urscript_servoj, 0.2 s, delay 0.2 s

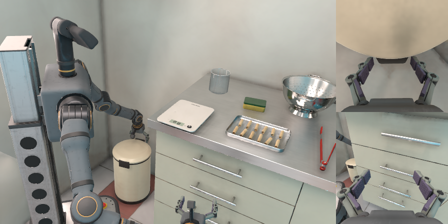R joints -5 57 69 149 -78 67, 482 -389 720, 49 87 -7, 87 -48 13, 106. L joints 21 29 28 22 -43 33, 437 560 357, 15 24 -96, -84 54 0, 94. Torso joints 485. Camera 123 -1144 1543, 25 84 -49, 96 -26 5
servoj([-0.0837, 0.9872, 1.1959, 2.6030, -1.3651, 1.1651]) # right
rq_move(0) # right
servoj([0.3626, 0.5082, 0.4970, 0.3905, -0.7422, 0.5835]) # left
rq_move(29) # left
set_torso([0.485])

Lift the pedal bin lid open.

servoj([-0.0821, 0.9856, 1.1941, 2.6016, -1.3669, 1.1652]) # right
servoj([0.3789, 0.5059, 0.4712, 0.3885, -0.7338, 0.5751]) # left
rq_move(91) # left
